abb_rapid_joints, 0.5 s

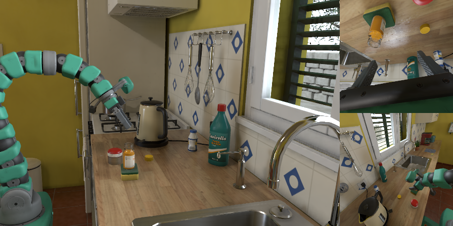R joints -6 -5 -4 27 -13 19 19, 455 -27 188, 55 -26 -80, 20 96 -18, 93. Torso joints 132. Camera 291 -1172 496, 28 94 -22, 96 -28 3
MoveAbsJ [-6.0,-4.9,-3.8,26.6,-13.5,18.8,18.8], vmax, fine, tool0;
g_MoveTo 93.3;
Set_torso [132.1];

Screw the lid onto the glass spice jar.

MoveAbsJ [-18.1,2.0,5.1,18.8,-22.1,28.2,-14.4], vmax, fine, tool0;
g_MoveTo 60.3;
